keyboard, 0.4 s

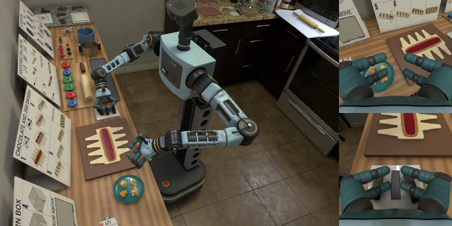R -266 1049 1077, 29 63 -72, -93 0 -38, 17, tips 19 -17 109, 19 16 109, -19 16 109, -19 -16 109. L -97 920 688, -82 57 6, 7 1 100, 28, tips 19 22 109, 19 -23 109, -19 -23 109, -19 23 109. Base. Camera 1076, 6 69 72, 100 -8 0

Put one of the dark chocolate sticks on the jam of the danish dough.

R> f5 x14 thumb 0 4 -1 index 0 -4 -2 middle 0 -1 -1 ring 0 1 -1
